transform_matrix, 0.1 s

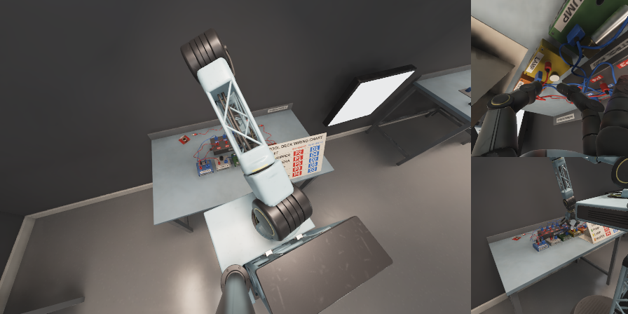R 545 -205 970, 19 -40 -90, 91 42 0, 27, tips 0 -26 176, 30 123 158, 0 24 178, -30 125 157. Camera 4 177 1892, 49 -21 -85, -39 -92 0
matrix: -0.381 0.906 0.187 0.545 0.812 0.424 -0.401 -0.205 -0.443 -0.001 -0.897 0.970; gripper: 0.027; thumb: 0.000 -0.026 0.176; index: 0.030 0.123 0.158; middle: 0.000 0.024 0.178; ring: -0.030 0.125 0.157

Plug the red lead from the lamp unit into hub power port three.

matrix: -0.360 0.923 0.134 0.568 0.851 0.384 -0.360 -0.221 -0.383 -0.016 -0.923 0.999; thumb: 0.000 -0.027 0.176; index: 0.030 0.125 0.157
